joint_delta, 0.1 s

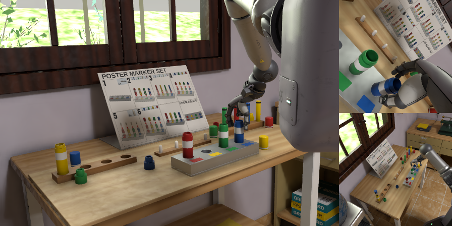R joints 147 53 -82 99 106 -45 -126, 126 -625 99, -2 0 -100, 68 -74 -1, 48, tips 12 9 104, 20 69 105, 5 69 105, -8 34 52. Torso joints 831. Base. Camera 218 406 365, 12 -97 -21, -99 -11 -4

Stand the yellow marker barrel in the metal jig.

R500500500500500500500501t500500500i500500500m500500500r500500502 B500500500
